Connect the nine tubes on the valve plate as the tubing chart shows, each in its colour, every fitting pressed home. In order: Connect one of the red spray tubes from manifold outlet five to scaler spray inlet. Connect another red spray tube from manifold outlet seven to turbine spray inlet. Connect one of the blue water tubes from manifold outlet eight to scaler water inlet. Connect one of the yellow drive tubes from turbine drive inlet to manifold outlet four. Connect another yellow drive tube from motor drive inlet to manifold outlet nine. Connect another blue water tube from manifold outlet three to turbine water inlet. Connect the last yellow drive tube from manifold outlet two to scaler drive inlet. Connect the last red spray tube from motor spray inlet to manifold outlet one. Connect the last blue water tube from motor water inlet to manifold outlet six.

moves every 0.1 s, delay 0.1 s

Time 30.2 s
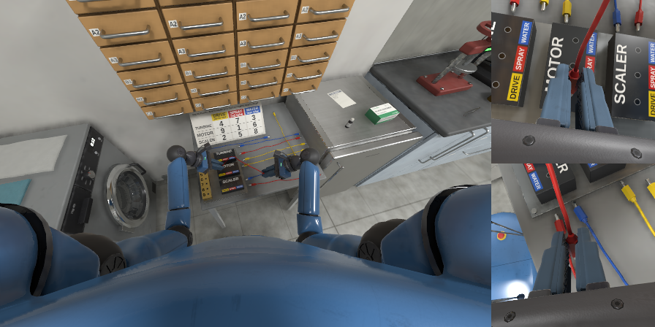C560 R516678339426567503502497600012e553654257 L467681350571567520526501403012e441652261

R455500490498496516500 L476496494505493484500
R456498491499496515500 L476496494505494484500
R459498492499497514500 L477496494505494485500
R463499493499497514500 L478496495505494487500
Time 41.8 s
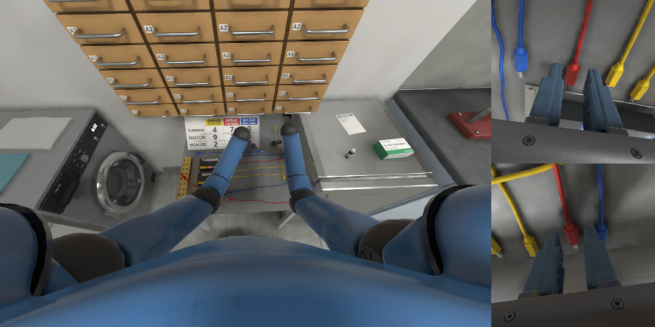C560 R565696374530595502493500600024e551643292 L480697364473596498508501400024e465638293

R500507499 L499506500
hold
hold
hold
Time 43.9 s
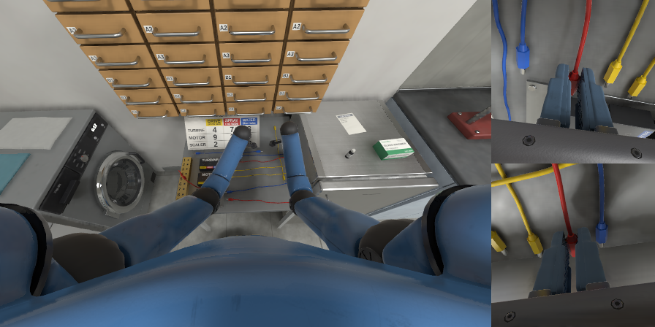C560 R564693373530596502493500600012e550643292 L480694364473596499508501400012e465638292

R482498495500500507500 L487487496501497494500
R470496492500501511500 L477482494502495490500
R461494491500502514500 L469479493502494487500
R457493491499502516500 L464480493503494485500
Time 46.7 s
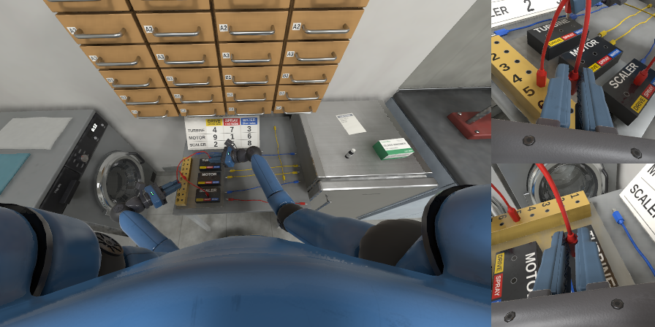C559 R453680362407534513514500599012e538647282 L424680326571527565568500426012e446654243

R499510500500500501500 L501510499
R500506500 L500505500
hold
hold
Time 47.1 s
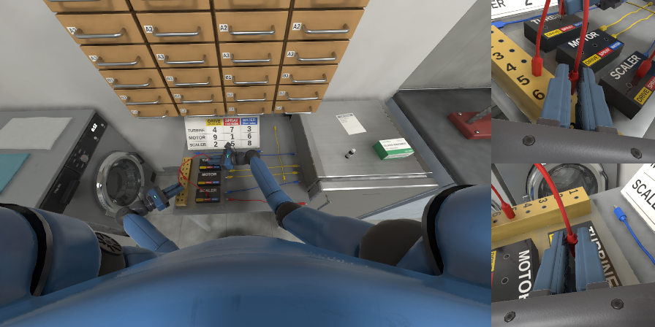C560 R453683362406532513514500599012e538646282 L424683326571526566568500427012e446654243

hold
R499502500 L500502499
R498505501 L500504499501500499500
R498504501 L500505499
R499503500500500499500 L500504500
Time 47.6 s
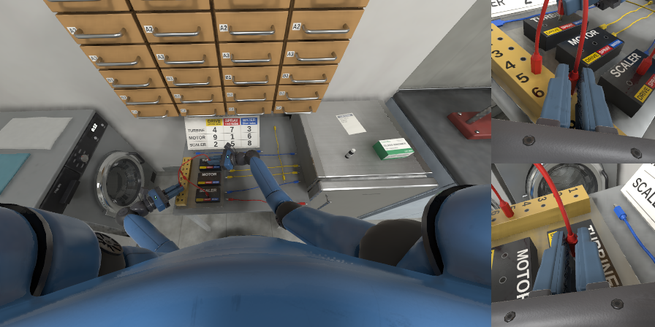C560 R452685362406532513513500599012e537646283 L424685325571525566568500427012e446654243

R500502501
hold
hold
R500502501 L500503500499500500500
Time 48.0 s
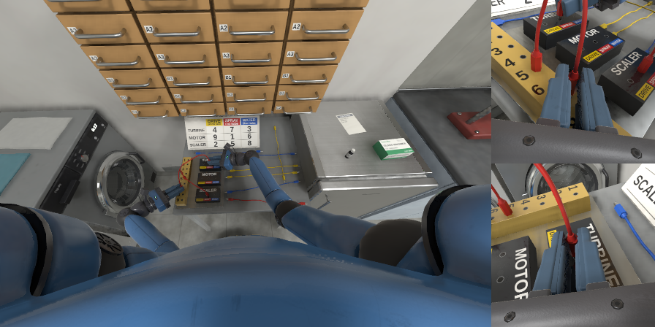C559 R452685362406533512513500599012e537646284 L424685326571525566568501427012e446654244

R500504501 L500504500
R500506501 L500506500499500501500
R500508501 L500508500
R500511501 L500511500
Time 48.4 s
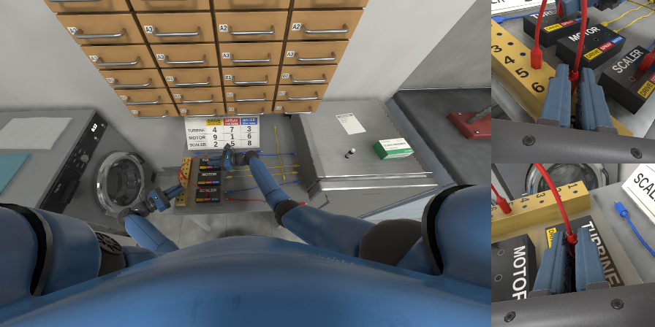C559 R452686362406532512513500599012e537645285 L424687326571525566568501427012e445654244

R499513501 L500514500498500500500
R499512501500501499500 L500511500
R499509501 L500510500
R499504501 L500506501
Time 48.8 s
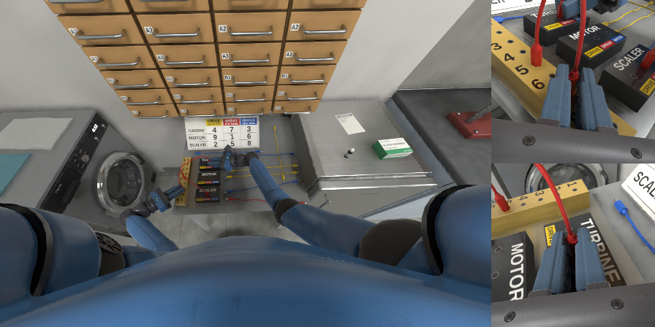C559 R451688363406531513514499599012e536645287 L423688327571523566568501427012e444654246

R500500501 L501502501
R499499501 L501501501
R499500501
L500502500
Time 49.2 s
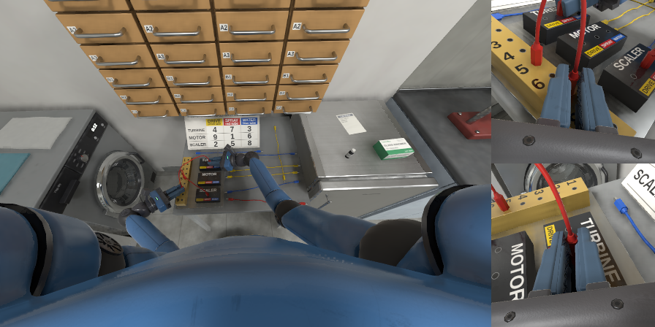C559 R452687362406533513514500599012e537646284 L424687326571525566568500427012e446654244

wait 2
R499500500500500500515 L500502500499500501514
R500500500500500500505 L500502500499500501505
hold
L500502500499500500500
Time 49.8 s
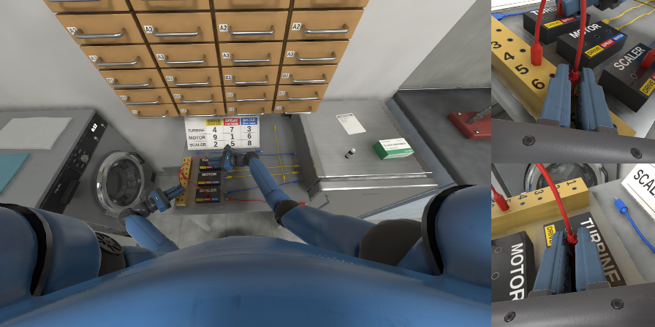C559 R452688362406533513514500599012e537645284 L424687326571526566568500427012e446654244

hold
hold
hold
R500500500
hold
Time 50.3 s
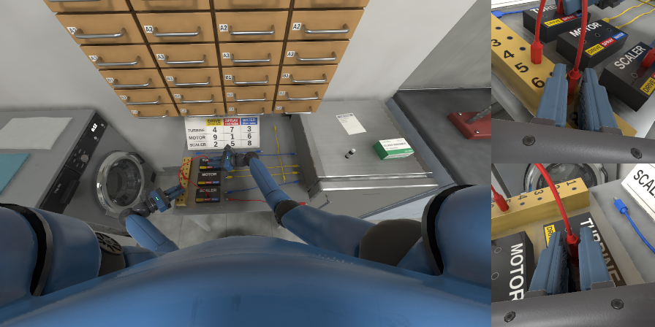C560 R452688362406533513514500599017e537645284 L424688325571526565568500427017e446654244

hold
hold
R508497499 L494497494
R518494498500500499500 L487493490500500501500
R529493500500500495500 L483483496497501504500
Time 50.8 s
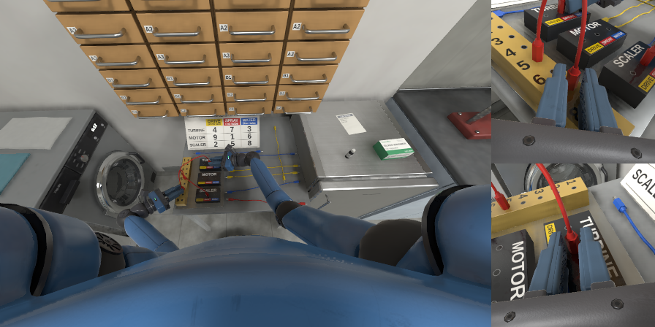C560 R454687362406533513514500599017e538646283 L422687324571526566568500427017e446654244

R536494503499500491500 L483474506494503507500
R538496506499500487500 L487468518493505509500
R538500507498500484500 L491466527492505511500
R539502508498500483500 L498467532491505513500
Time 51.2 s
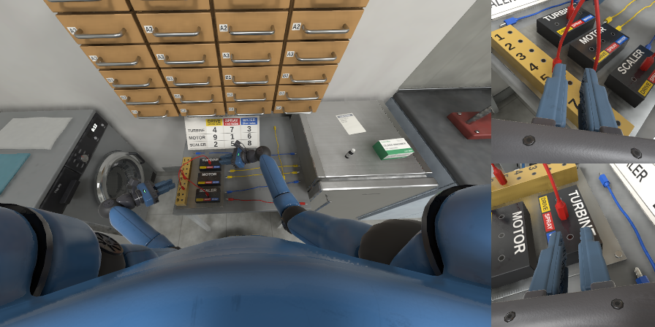C559 R472685364414550512514499599017e544648280 L415673330569543558564501423017e438654250

R541504508499499483500 L505468534492505513500
R542504508499499482500 L513471534493505514500
R541504508498500482500 L520476532493504514500
R540504508499500483500 L528482530494504514500
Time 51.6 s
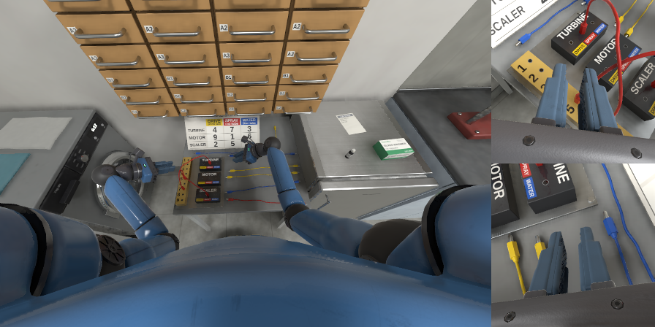C560 R490686367430571511513498599017e546647282 L420661345562564546557504418017e431652261

R539504508499500483507 L534486529495505514507
R539504508499500482500 L537488528495505514500
R540504508500500482500 L539490527496505515500
R542505509500500483500 L541494523496505515500
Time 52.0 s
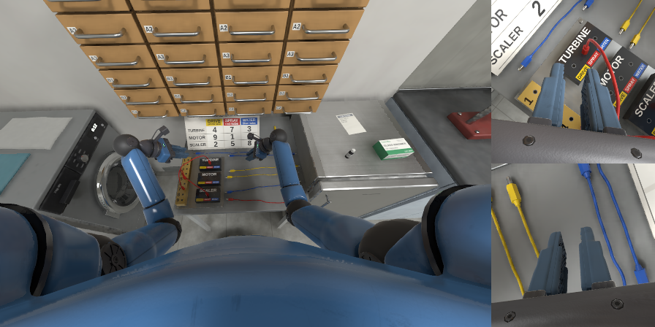C560 R505688370448585510512496599024e547646284 L434656356550578537550509414024e432650270

R543505509500500483500 L541499517496506516500
R541504508500500483500 L539508511497506516500
R540503507501500483500 L536517507497506516500
R539502507501499483500 L532524505497507516500
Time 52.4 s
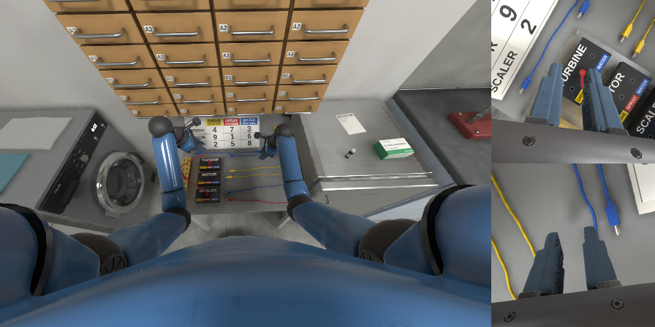C560 R523690373471595510511493599024e548645288 L452658363532590529539515409024e439647279

R537501507501499483500 L529528505497507516500
R536502508502500484500 L526531508497506516500
R537503508502500484500 L524531512497506516500
R537502507502500484500 L523530514498506517500
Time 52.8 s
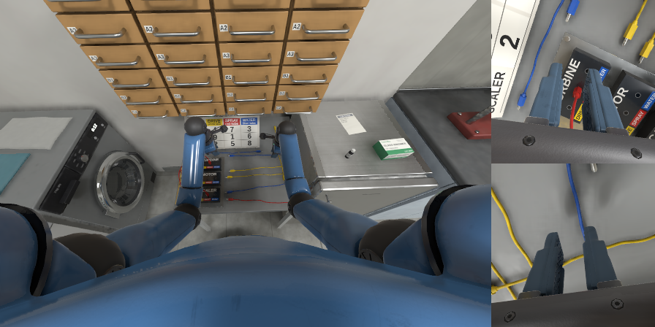C559 R540691377495599512508488599024e549644290 L465671366511597522525518405024e448646281

R536502507502499485500 L523529516498506517500
R534502506503499485500 L522529515498506516500
R531501506503499486500 L520528515499506515500
R527500505502499488500 L517524514500505513500
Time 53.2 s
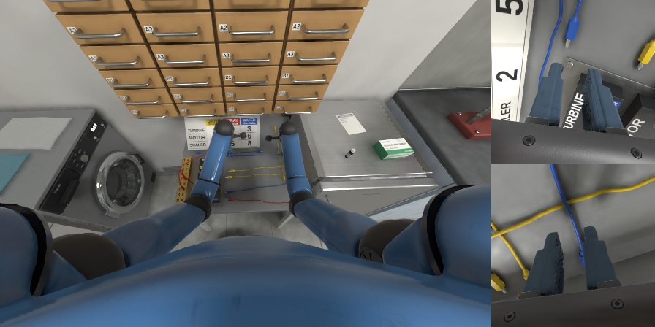C560 R557692380520597516503483598024e550644290 L475686374485597518510520402024e459641289

R523500505502499490500 L513518512501504510500
R517500503502499493500 L510514509501503507500
R512500502502499495500 L507510506500502505500
R506500501 L503505503500501503500
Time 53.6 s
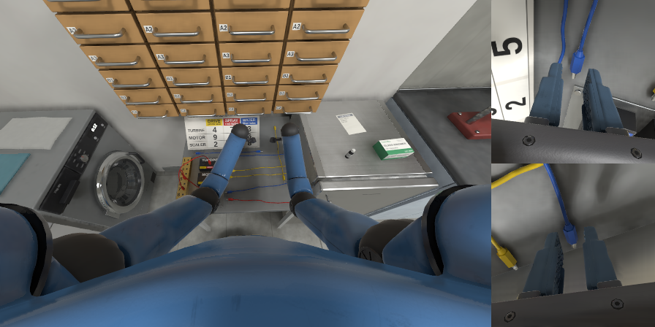C560 R566692381531593519499480598024e551644290 L480693378474595519502521402024e465637294

R501500500500500499500
hold
hold
hold
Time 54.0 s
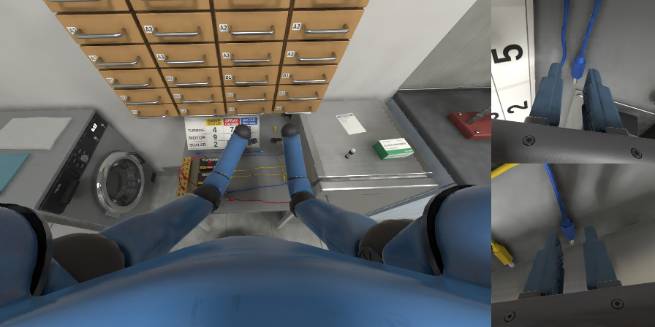C560 R566692382532593519499480598024e551644290 L480693378473594520502521402024e465636294

R500502500498499501500 L501503499498499500494
R500505500496499501500 L501505498496498501500
R501507500495499501500 L500505498495499501500
R500506500494500501500 L500504499494500500504
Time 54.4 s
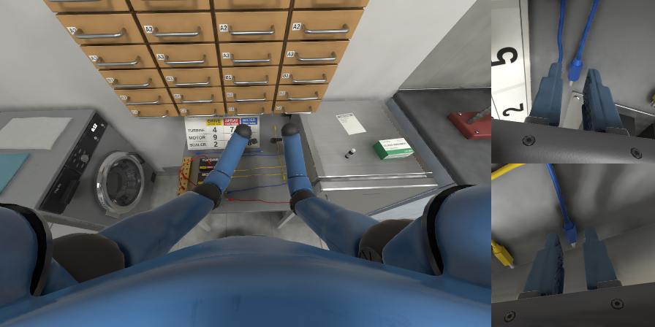C560 R566694382530594515498485599024e551643293 L480695378472595515503516401024e466634297

R500505499494500500500 L500504499494500499500
R500505499495500500500 L500503500495500499500
R500504500496500500500 L500502499496500500500
R500503500496500500500 L500501499496500500500
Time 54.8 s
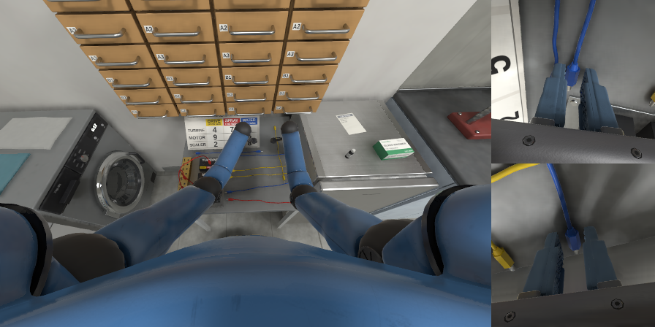C560 R566697381530595507498493600024e551640297 L481696378472596507503508400018e467631301

R500503500496500500500 L500502500496500500500
R500504500496500500500 L500502500496500500500
R500503500497500500500 L500502499497500500500
R500502500498500500500 L500502498498500500500
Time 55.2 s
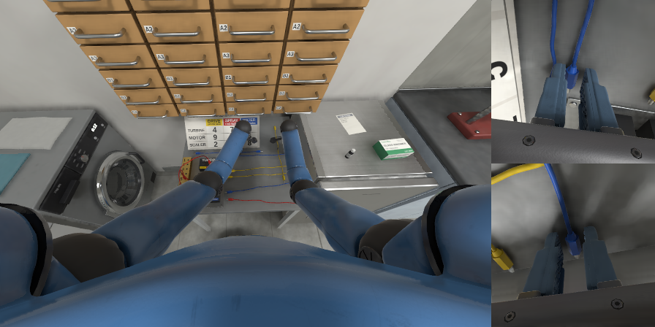C560 R566698382530595502498499600024e551638300 L481697377472596501503502400018e468628304

L500502498
L500503498
L500504499
L500504500
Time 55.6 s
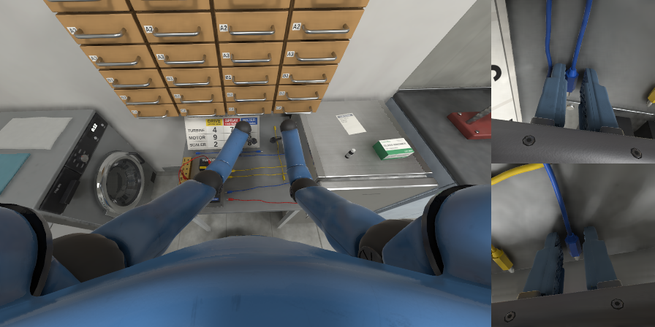C559 R566699382530595501498500600024e551637301 L481699377472596501503502400018e468628304

hold
hold
R500501500500500500476 L500501500500500500482
hold
hold
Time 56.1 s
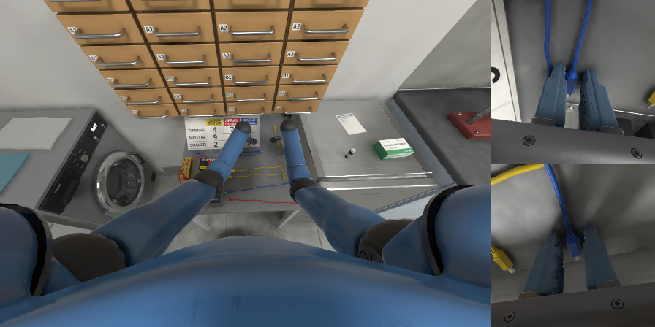C559 R566699382530595501498500600024e551637301 L481699377472596501503502400018e468627305

hold
hold
hold
R500500500
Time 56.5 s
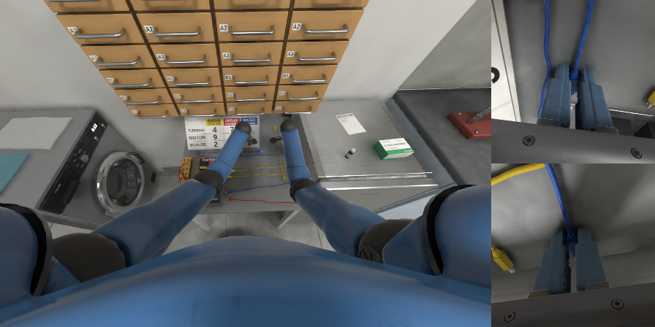C559 R566699382530595501498499600012e551637301 L481699377472596501503502400012e468627305

R500496500504500500500 L501497501504500500500
R499491500508500500500 L502492501508500500500
R497486499511500500500 L502486500511500500500
R497484499512500500500 L502484500512500501500
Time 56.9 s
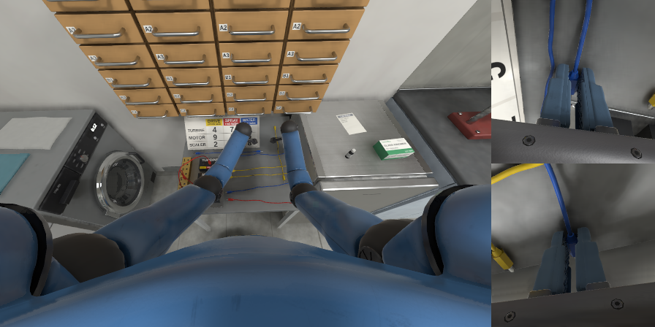C560 R566696381530595509498491600012e551640297 L481697377472596508503510401012e467631300

R498490499508500500500 L501490500508500501500
L501497500
hold
hold
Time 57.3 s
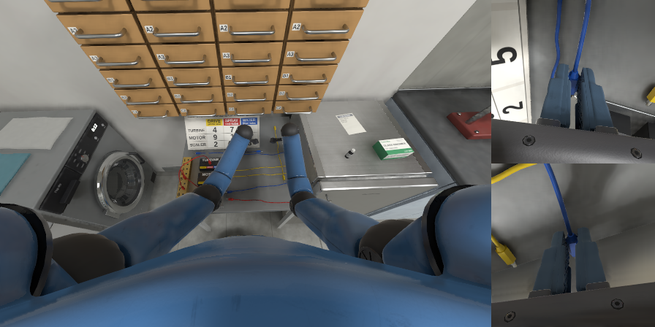C559 R565692382530594518498482598012e551644291 L482693377472594518503519402012e466636295

hold
hold
R500499498 L500498499
R500499499 L500498499
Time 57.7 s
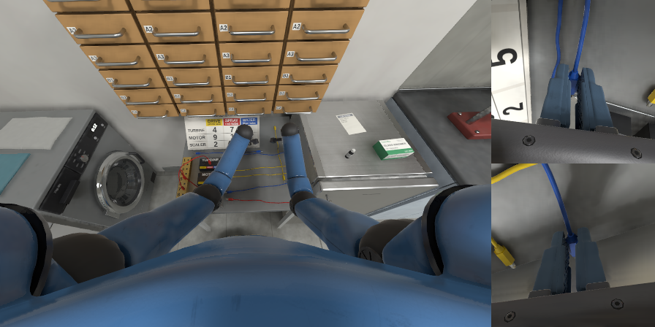C559 R565693381530594518498482598012e551644291 L482693377472594517503519402012e466636295

hold
hold
hold
R500499499
R498498497500500502500 L499497497500499498500
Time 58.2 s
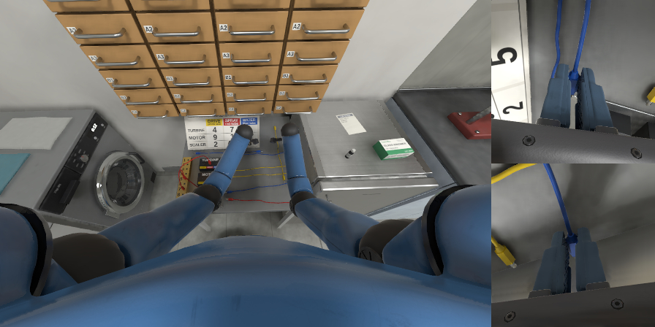C560 R565693381530594518498482598012e551644291 L482693377472594517503519402012e466636295

R494495494499500504500 L497491493500499495500
R489492490498499507500 L496484488500498491500
R483489486498499511500 L494476483499496487500
R479487483497500514500 L493472480498496485500
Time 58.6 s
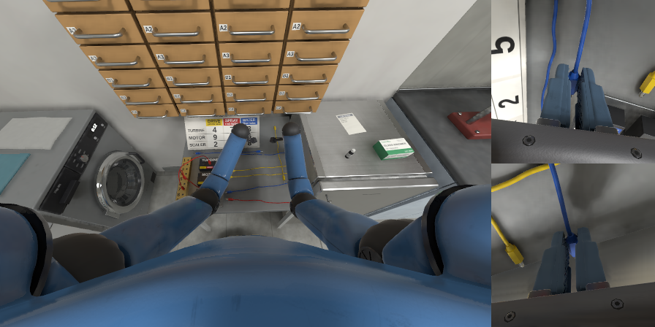C560 R562691379524596516499483599012e551644289 L481689374479596517506519402012e463639291

R477487481497499515500 L493470480499496483500
R477488480496499516500 L492470480500496483500
R477488481496499516500 L492470481501496482500
R477489482497498515500 L492471483501496482500
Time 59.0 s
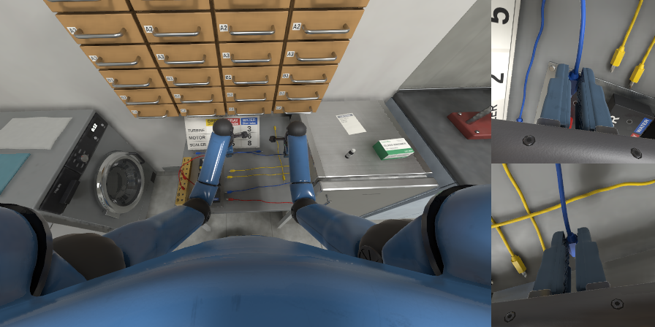C560 R553685371502599513501487599012e552646285 L478676365502599516517515403012e456644284

R477492482497498515500 L493473484502496482500
R477492483497498515500 L493473485503496482500
R478492482496498515500 L493473484504496483500
R478493483496497515500 L492473484504496483500
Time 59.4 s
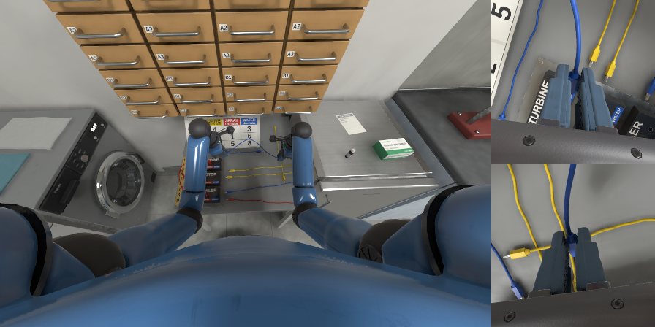C560 R541680362477597507500492600012e553648281 L474662357531593522528513405012e447648276

R478494484497497515500 L491473484504497483500
R481495485497498513500 L492475486504497485500
R484496487498498511500 L494480489503498489500
R490497492499499507500 L496487493502499493500
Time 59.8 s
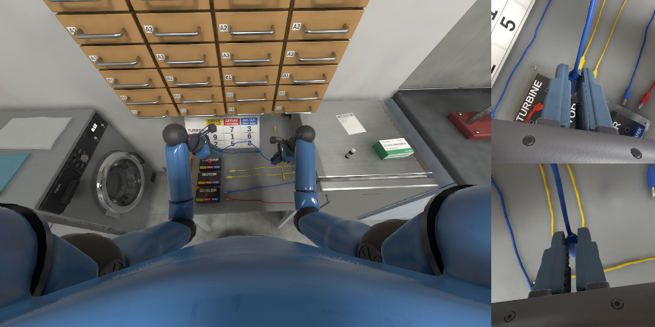C560 R533678356459591502498497600012e554649278 L471652351548583529535512407012e444650271

R496499497499500503500 L499494497
L500498500500500499500
hold
L500500500
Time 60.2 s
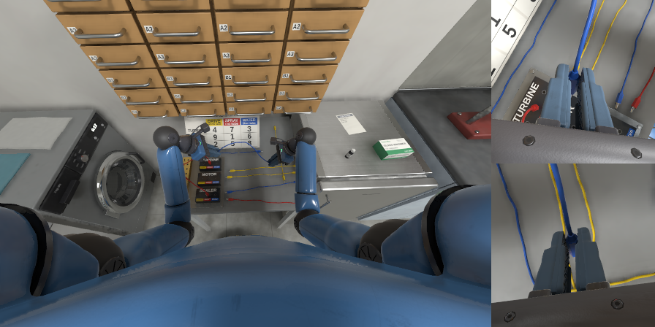C560 R530678354453588501497498600012e554650277 L470648349554579530536511407012e443651269

hold
hold
R500501500 L501501500
hold
hold
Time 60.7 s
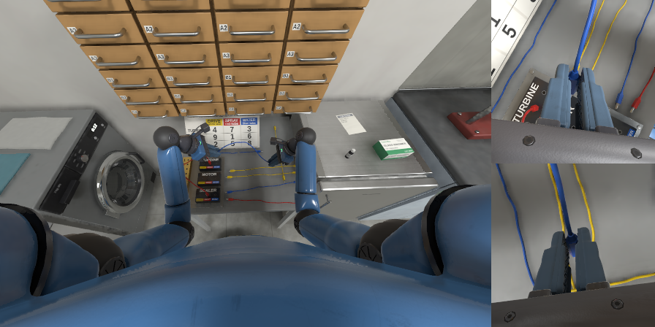C559 R530678354453588501497498600012e554650277 L470649349554579530536511407012e443651269

hold
B499503499
B497510495
R499499500 B493519490
B490528485
